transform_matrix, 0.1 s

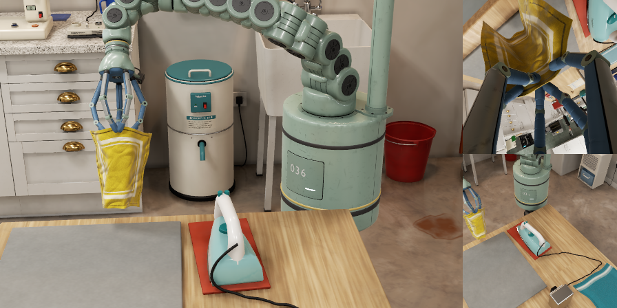R 594 -234 248, 47 47 -75, 53 53 66, 3, tips 0 -9 192, 30 -10 192, 4 6 191, -4 5 190, -31 -10 192. Camera 1716 1118 972, -68 -60 -42, -66 75 -1
matrix: -0.707 0.529 0.469 0.594 0.707 0.528 0.471 -0.234 0.001 0.665 -0.747 0.248; gripper: 0.003; thumb: 0.000 -0.009 0.192; index: 0.030 -0.010 0.192; middle: 0.004 0.006 0.191; ring: -0.004 0.005 0.190; little: -0.031 -0.010 0.192

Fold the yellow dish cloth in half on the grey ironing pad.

matrix: -0.707 0.529 0.470 0.596 0.707 0.528 0.471 -0.231 0.001 0.665 -0.747 0.241; gripper: 0.000; thumb: 0.000 -0.008 0.192; index: 0.030 -0.009 0.192; middle: 0.001 0.001 0.188; ring: 0.000 0.000 0.188
